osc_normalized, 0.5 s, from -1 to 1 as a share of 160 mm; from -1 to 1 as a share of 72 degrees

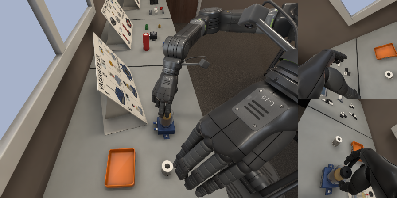R 507 -273 983, 0 -1 -100, 73 68 -1, 45, tips 16 17 124, 24 77 125, 6 77 125, -10 40 66, -21 39 60. L 583 -15 1200, 0 0 -100, -100 0 0, 96, tips 15 12 123, 21 -106 124, 4 -106 125, -13 -107 122, -28 -104 102. Camera 716 47 1457, -26 -62 -74, -91 42 -3

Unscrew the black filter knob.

[-0.002, 0.011, -0.005, 0.007, -0.004, -0.660, 0.06, 0.000, 0.000, 0.000, 0.000, 0.000, 0.000, 0.000, 0.000, 0.000, 0.000, 0.000, 0.000, 0.000, 0.000, 0.000, 0.000, -0.001, 0.000, 0.000, 0.000, 0.000, -1.00, 0.000, 0.000, 0.000, 0.000, 0.000, 0.000, 0.000, 0.000, 0.000, 0.000, 0.000, 0.000, 0.000, 0.000, 0.000]
